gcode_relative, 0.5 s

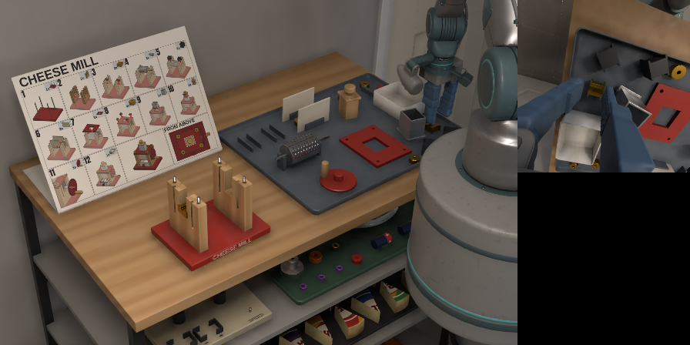R 463 -263 47, 0 0 -100, -3 100 0, 34. Base. Camera -759 1073 1165, 67 -46 -59, -56 -83 1

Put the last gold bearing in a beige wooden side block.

G91 G1 X0.4 Y-0.4 Z-12.3
